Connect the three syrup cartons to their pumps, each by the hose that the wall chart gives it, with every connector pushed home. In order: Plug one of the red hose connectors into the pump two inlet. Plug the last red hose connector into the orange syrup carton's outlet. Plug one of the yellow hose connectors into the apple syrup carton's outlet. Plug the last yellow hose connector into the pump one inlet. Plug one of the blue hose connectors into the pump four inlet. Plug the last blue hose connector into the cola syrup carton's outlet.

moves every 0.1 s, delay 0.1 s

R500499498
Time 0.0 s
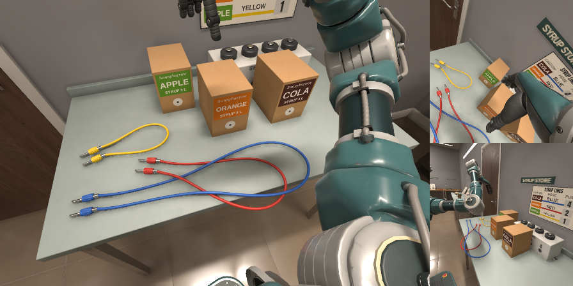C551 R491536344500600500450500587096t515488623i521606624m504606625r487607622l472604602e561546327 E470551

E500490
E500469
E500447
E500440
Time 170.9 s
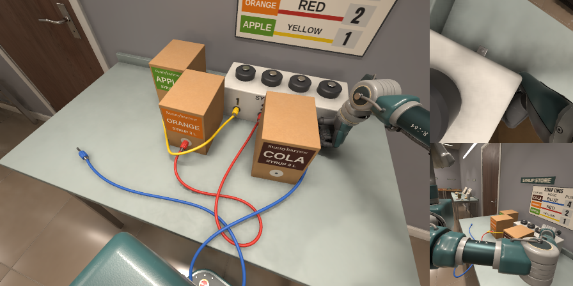C552 R577626353438566542561574472002t516534605i518559607m507545563r490542556l478542551e600561258 E533552

R497497495499496500500
hold
R498498496
hold
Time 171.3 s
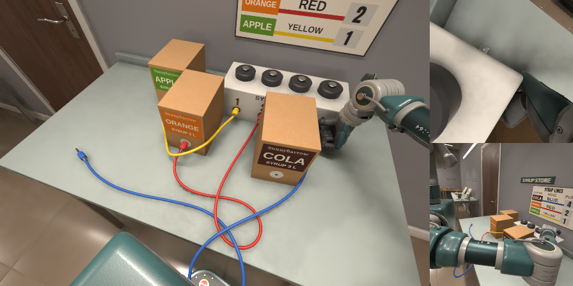C553 R576626351436567538562574474003t518534606i518559607m507545563r490542556l478542551e600560256 E533552

hold
R498499498t501516491i503483490r500501500
R499499500t500506497i501494497
Rt500499500i499500500r500499500
R500498498500500500500t500499500i499501500r500499500
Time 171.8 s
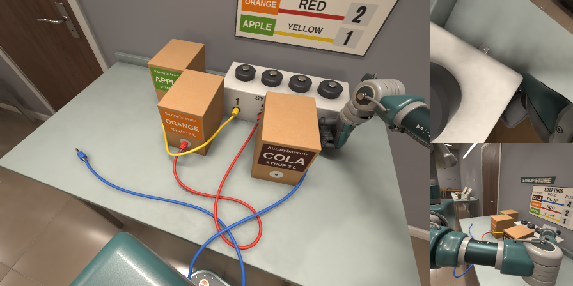C553 R576626351436567538562574474004t518534606i519560608m507545563r490543556l478542551e600560257 E533552

R505492493t500498500i500501499
R511482488t500497500i500501499
R512466488500498499500t500494501i500505499m500500502r500500501l500499501
R509455490499496497500t499493501i499508500m500499506r500498503
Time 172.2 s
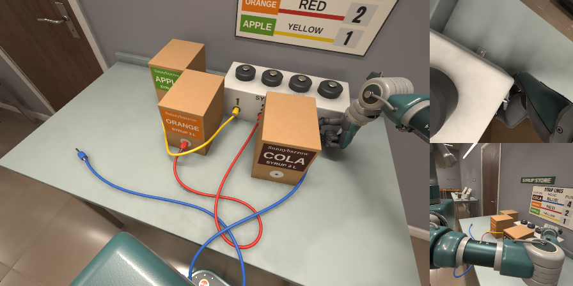C552 R580621348436567538562574475008t518531606i518562607m507545563r490542556l478542551e603557253 E533552

R503448496498494496500r500499506l500499504
R498446499498494496500t499497499m500500506l500499503
R491446499498491495500t500499499m500500506r500500503l501499506
R486448496498489493500r500500502
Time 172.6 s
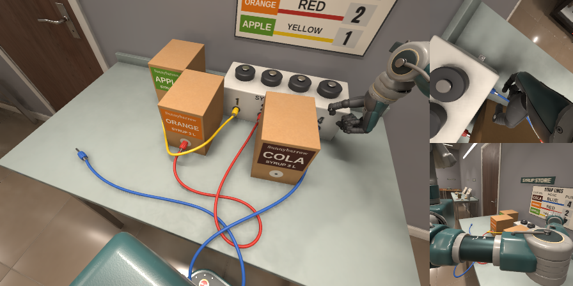C552 R581599346437571531568570479017t517524607i517570607m507544570r490541562l478540554e602545253 E533552

R479456493498486491500r500500502l501499504e490471507
R473465491498485490500r500500502l500500502e489473508
R469475490498484490500r500500502
R467482489499484490500m500500501r500500502l500500501
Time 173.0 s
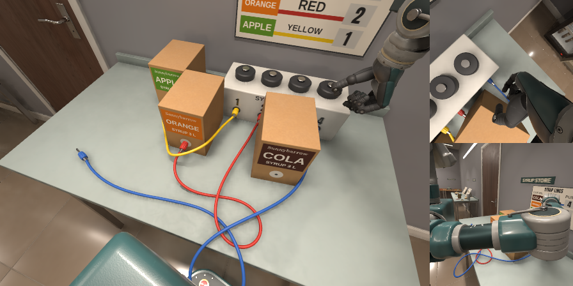C552 R572582343442580517580560492017t517524606i517570607m507544574r490540564l479539559e599534256 E533552

R466487488499484489500
R465489488500484489500
R465491489501484490500
R466492489501484490500
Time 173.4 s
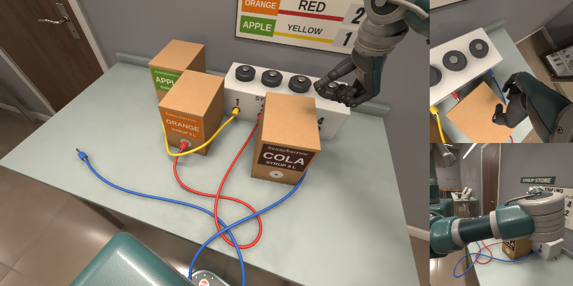C552 R559577337453588504588547511017t517524606i517570607m507544574r490540566l479539560e595528258 E533552

R465493489502484490500
R464494488503484490500
R464494488503484490500
R465494488504484490500
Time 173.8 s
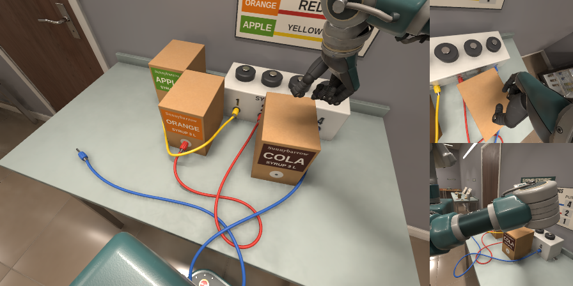C552 R545575332466594497588533534017t517524606i517570607m507544574r490540566l479539560e590523260 E533552

R465493488504485491500
R465493487505485491500
R466493487506484491500e485485504
R466494487506484491500e485485503
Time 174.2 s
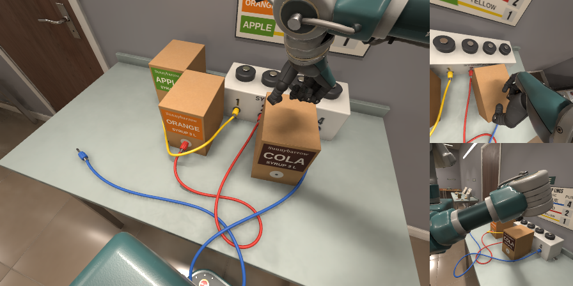C552 R532572327481598498582517555017t517524606i517570607m507544574r490540566l479539560e584517262 E533552

R466494487506485492500
R467495488506486493500
R474496490505489495500
R482497493503492497500
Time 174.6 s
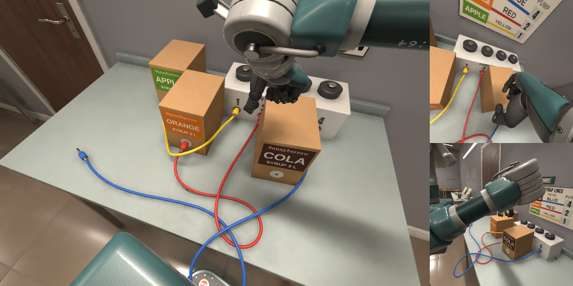C552 R519570322492600504569503572017t517524606i517570607m507544574r490540566l479539560e578512264 E533552

R491498496
R496499499
R499500500500500500500
hold
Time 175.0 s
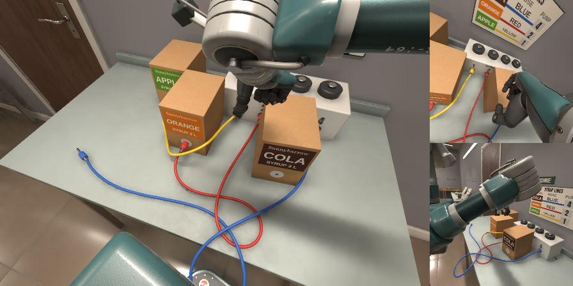C552 R516570321493600505565500576017t517524606i517570607m507544574r490540566l479539560e577511264 E533552

hold
B498504500
B494511500
B490519499
B486526499
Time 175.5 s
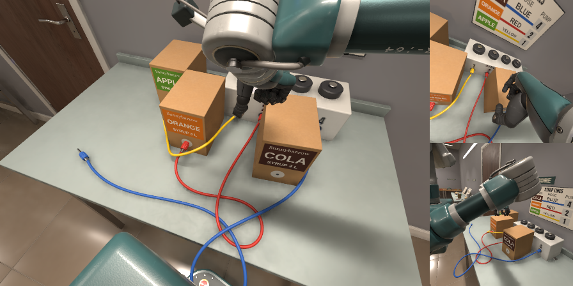C552 R516570321493600505565501576017t517524606i517570607m507544575r490540566l479539560e574511264 E533552

B482533499
B478540499
B475546498
B473551498
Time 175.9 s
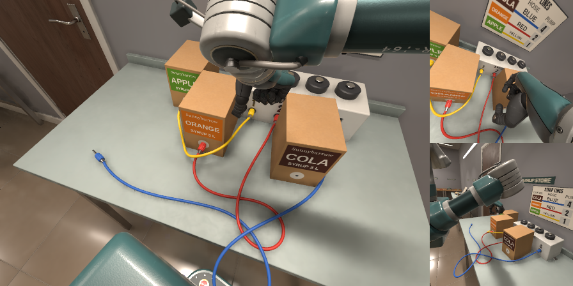C552 R516570321493600505565501576017t517524606i517570607m507544575r490540566l479539560e573511264 E533552

B471555498
B469558499
B467561498
B466563498
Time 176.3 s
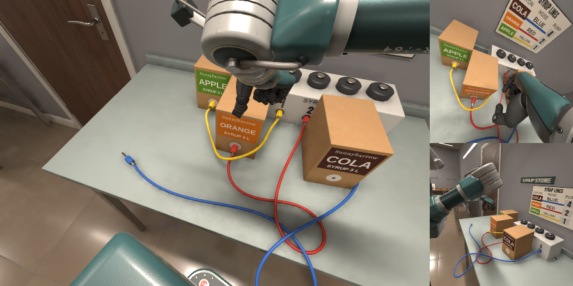C552 R516570321493600505565501576017t517524606i517570607m507544575r490540566l479539560e573511264 E533552

B466564498
B466563498
B466562498
B467560498
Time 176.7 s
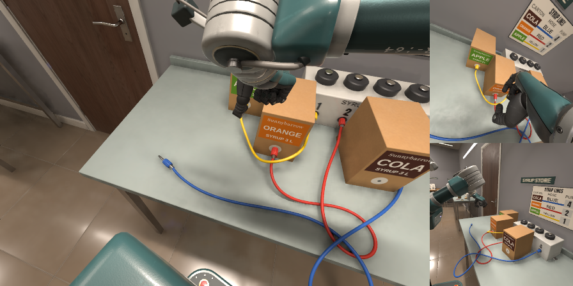C552 R516570321493600505565500576017t517524606i517570607m507544575r490540566l479539560e574511264 E533552

B469557498
B472553498
B474549498
B477543499
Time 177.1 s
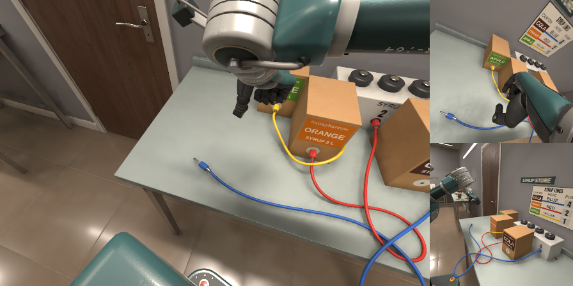C552 R516570321494600505565500576017t517524606i517570607m507544575r490540566l479539560e575511264 E533552

B480537499
B484530499
B488523499
B492516499
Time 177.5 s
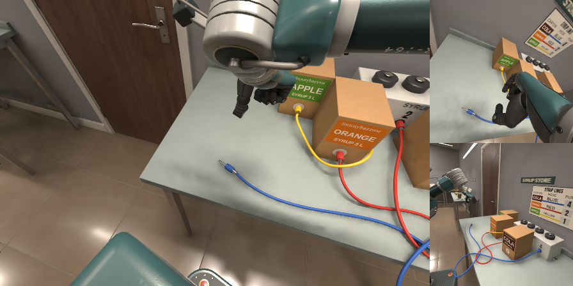C552 R516570322494600505565500576017t517524606i517570607m507544575r490540566l479539560e577511264 E533552

B495508500
hold
hold
hold
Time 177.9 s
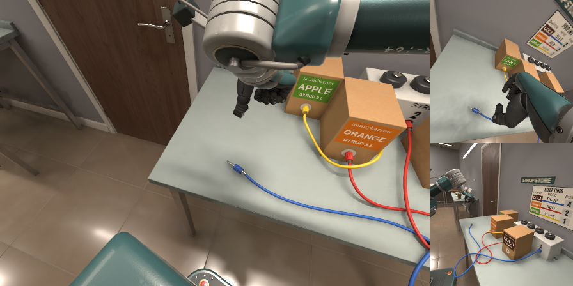C552 R516570322493600505565501576017t517524606i517570607m507544575r490540566l479539560e578511264 E533552

hold
hold
E497499
E480496
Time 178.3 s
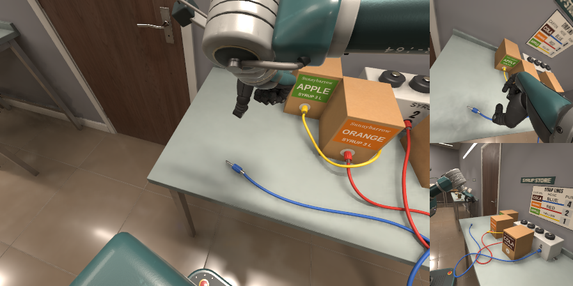C552 R516570321493600505565501576017t517524606i517570607m507544574r490540566l479539560e577511264 E533552

E450490
E415483
E387477
E374474
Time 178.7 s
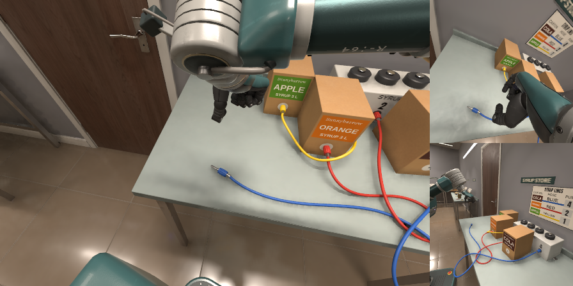C550 R495571322492600503547501588017t517524606i517570607m507544574r490540566l479539560e567512280 E521550

E380475
E402480
E437487
hold
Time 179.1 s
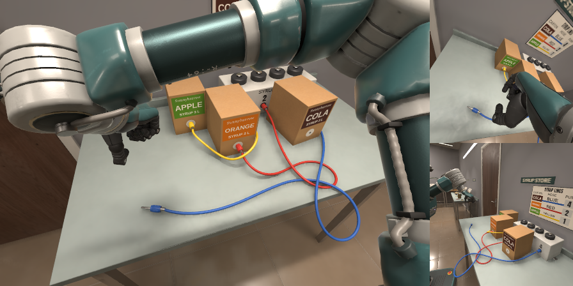C544 R450573309492600500500501600017t517524606i517570607m507544574r490540566l479539560e534515305 E493544

hold
hold
hold
hold
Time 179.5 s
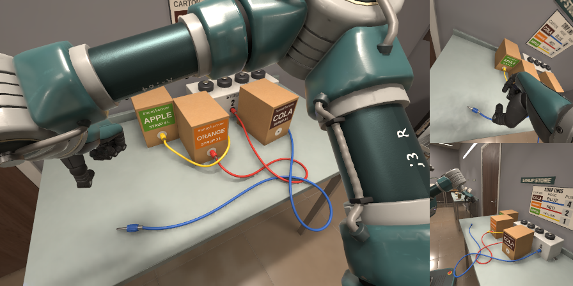C543 R444573305492600499493501600017t517524606i517570607m507544575r490540566l479539560e528515307 E489543

hold
R499511498
R499524498
R500538498
R500545498
